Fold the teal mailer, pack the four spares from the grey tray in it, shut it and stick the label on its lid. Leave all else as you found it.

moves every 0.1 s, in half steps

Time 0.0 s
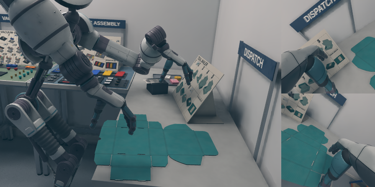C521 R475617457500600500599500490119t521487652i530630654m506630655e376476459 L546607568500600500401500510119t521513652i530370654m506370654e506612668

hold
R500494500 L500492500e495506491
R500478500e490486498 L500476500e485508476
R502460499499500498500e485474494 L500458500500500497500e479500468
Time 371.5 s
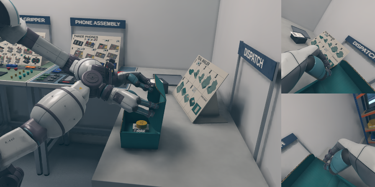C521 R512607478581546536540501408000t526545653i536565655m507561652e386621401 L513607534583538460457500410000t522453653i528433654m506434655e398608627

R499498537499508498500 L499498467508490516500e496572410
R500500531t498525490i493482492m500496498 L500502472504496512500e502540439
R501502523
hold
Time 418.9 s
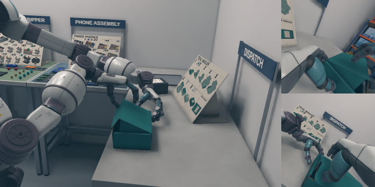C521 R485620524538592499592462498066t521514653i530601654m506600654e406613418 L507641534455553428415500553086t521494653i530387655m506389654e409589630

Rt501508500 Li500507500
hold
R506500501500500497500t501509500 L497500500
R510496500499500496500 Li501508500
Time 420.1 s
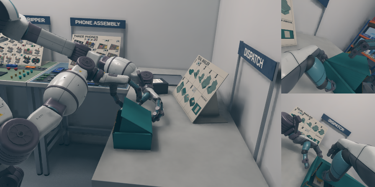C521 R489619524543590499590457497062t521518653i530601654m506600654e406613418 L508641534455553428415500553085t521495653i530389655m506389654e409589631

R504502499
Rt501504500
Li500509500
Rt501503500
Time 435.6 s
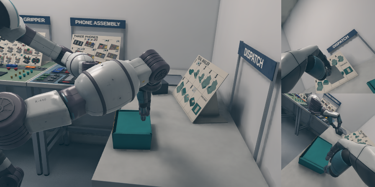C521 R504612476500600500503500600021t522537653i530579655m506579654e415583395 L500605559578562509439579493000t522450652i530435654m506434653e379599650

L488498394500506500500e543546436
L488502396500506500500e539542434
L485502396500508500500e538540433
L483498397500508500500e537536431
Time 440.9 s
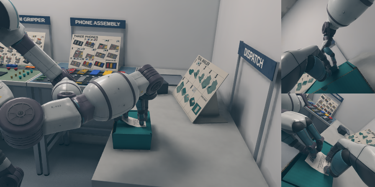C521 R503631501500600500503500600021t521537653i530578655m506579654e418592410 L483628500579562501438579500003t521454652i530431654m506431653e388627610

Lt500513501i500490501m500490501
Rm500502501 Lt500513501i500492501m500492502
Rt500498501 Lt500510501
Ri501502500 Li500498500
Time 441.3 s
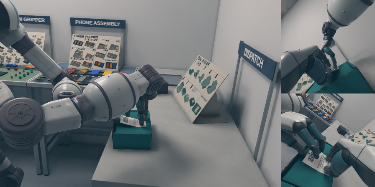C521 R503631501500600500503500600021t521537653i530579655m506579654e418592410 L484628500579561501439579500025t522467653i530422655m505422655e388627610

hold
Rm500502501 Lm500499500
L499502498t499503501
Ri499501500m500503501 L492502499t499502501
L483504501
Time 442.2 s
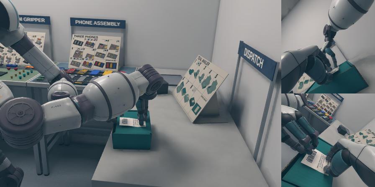C521 R503631501500600500503500600022t522537653i530580655m506580654e418592410 L475628500579561500439579500024t521465653i530421654m505421655e385628611

Ri500500501 L464484532e479492535
Ri500499500 L475464564e481474565
Rt497497501 L494456588500504500500t501498500e484452591
L509458593500510500500t501496499e481434606
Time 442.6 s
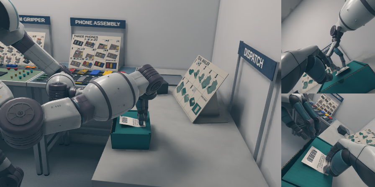C521 R503631501500600500503500600022t523537654i530579655m505580655e418592410 L471620514579561499439579501025t521466654i530421654m505421655e381623623

Rt497497500 L523464598498520501500e475410624
Rm501501501 L530472597498528501500e465390634
Rt497496500 L531476596500534500500e457378631
Rt496497500 L530478594500536500500e448374620
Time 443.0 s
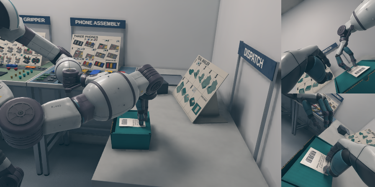C521 R503631501500600500503500600022t523536653i530579655m506579655e418592410 L476614533577561483440579514022t521463653i530421654m505421655e374602650

Rt496497500 L529480595498538501500e441378602
Rm500502501 L528480588498536501500e444396580
Rt496498500 L520490556498524501500e464438545
Rt496498500
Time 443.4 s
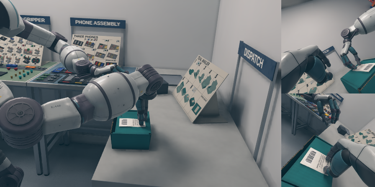C521 R503631501500600500503500600022t522536653i530579654m506579654e418592410 L480610547572561468444579525022t521463653i530421654m505421655e364581667

hold
L504502499
Rt496498501i501501500 L503502500
Rt497498500i501500500m500501500
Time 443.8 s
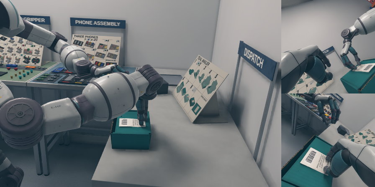C521 R503631501500600500503500600022t522536653i530579655m506580654e418593410 L480610547572561467444579525022t521463653i530421654m505421655e364581667

Rt499503499i500497499m500499499 L503504500
Rt500506499i499495499m500497499 L504506502
Rt500508499i499495499
Rt500509498i500495499m500497500
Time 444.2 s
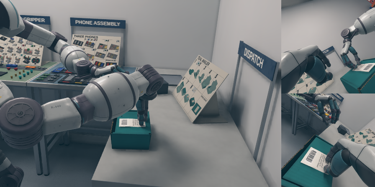C521 R503631501500600499503500600017t522539652i529575654m506577653e418592410 L480611547572561467444579525022t521463653i530421654m505421655e364581667

Rt499498501i500504501m500502501
Rt499496501
R497506503t499492501i500508501m500507501
R492492499t498492501i500507501m500507501
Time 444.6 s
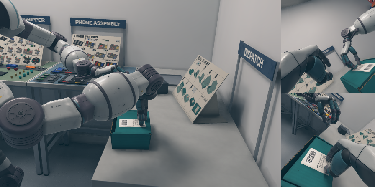C521 R503631501500600499503501600021t521537653i530578654m506579654e418592410 L480611548572561467444579525022t521463653i530421654m505421655e364581667

R473484496t499492501i500506501m500506501
R447486495t500498500i500502500m500502500e476502461
R442500496t501502500i500499500m500499500
R467514498m500498500
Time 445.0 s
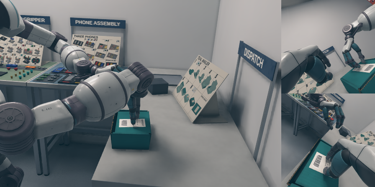C521 R493629500501600500503500600030t521532653i530583655m506584655e414593403 L480610547572561467444579525022t521463653i530421654m505421655e364581667

R493522501
R503524503
R501520502
hold
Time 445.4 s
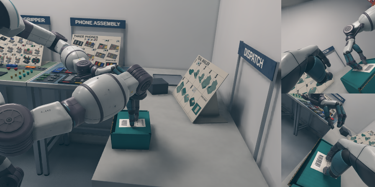C521 R493631500500600500503500600029t522533654i530582655m506582654e413594403 L481611548572561467444579525022t521463653i530421654m505421655e364581667

R497508500
R497490500
R477482498t500501500
R446484497
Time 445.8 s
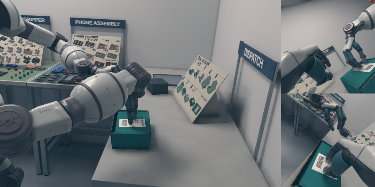C521 R490629500500600500503500600028t521534654i530582655m506582655e412594402 L481611548572561467444579525022t521463653i530421654m505421655e364581667

R438502496
R466514499
R493520501
R503524503
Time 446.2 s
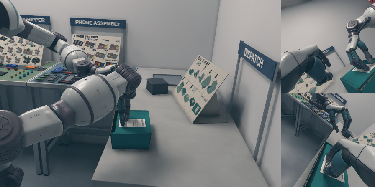C521 R483631500500600500503500600028t521534654i530582655m506582655e408597398 L480610547572561467444579525022t521463653i530421654m505421655e364581667

R503518503
R500514500
hold
R500514500
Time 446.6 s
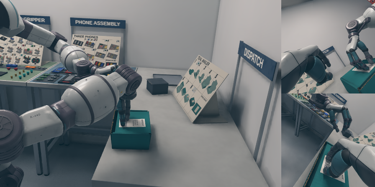C521 R483632500500600500503500600028t521533654i530582655m506582654e408597398 L480611548572561467444579525022t521463653i530421654m505421655e364581667

Rt500501499
hold
Rt500502499 L503500500
R502500499i501501500
R499476498t500503500
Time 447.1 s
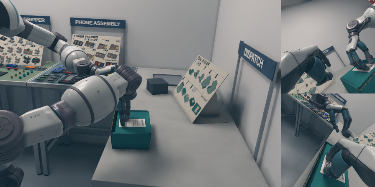C521 R483632500500600500503500600028t521533653i530582655m506582654e408597398 L481611548572561467444579525022t521463653i530421654m505421655e364581667

R500450490t500501500m500502500
R499432473m500501500e507466477
R495440450t500499501i499500500e495466463
R494448430m500499500
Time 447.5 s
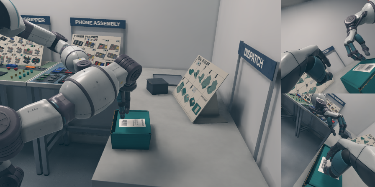C521 R483620495500600500503500600028t521534653i530582655m506583655e408591393 L481611548572561467444579525022t521463653i530421654m505421655e364581667

R494456417
R493462413
R493462413
R495460411
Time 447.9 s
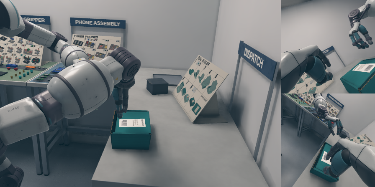C521 R482611479501600500503500600028t521534654i529582655m506582654e402586382 L481611548572561467444579525022t521463653i530421654m505421655e364581667

R495458411
R494458410e471466452
R494470430
R497486464
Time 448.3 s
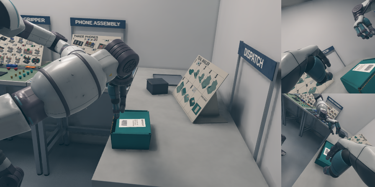C521 R480602458501600501503499600028t521534654i529582655m506582654e396580372 L481611548572561467444579525022t521463653i530421654m505421655e364581667

hold
hold
hold
hold
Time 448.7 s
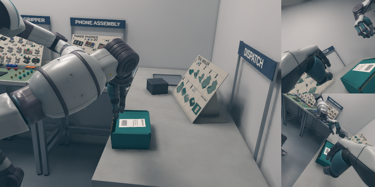C521 R480602458500600500503500600028t521534654i529582655m506582654e395580372 L481611548572561467444579525022t521463653i530421654m505421655e364581667

hold
R499500498
hold
hold
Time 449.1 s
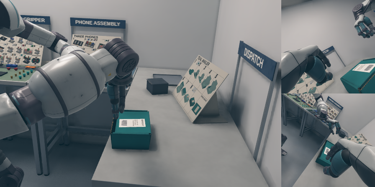C521 R480602457500600500503500600028t521534654i529582655m506582654e395580371 L481611548572561467444579525022t521463653i530421654m505421655e364581667

hold
hold
hold
hold
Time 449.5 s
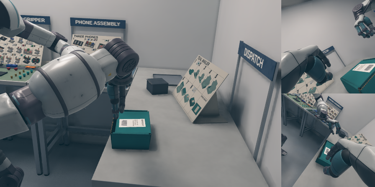C521 R480602457500600500503500600028t521534654i529582655m506582654e395580371 L481611548572561467444579525022t521463653i530421654m505421655e364581667

hold
hold
hold
hold
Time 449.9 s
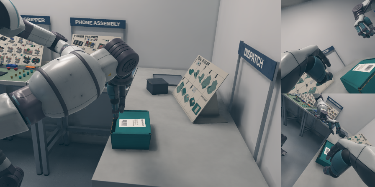C521 R480602457500600500503500600028t521534654i529582655m506582654e395580371 L481611548572561467444579525022t521463653i530421654m505421655e364581667

done
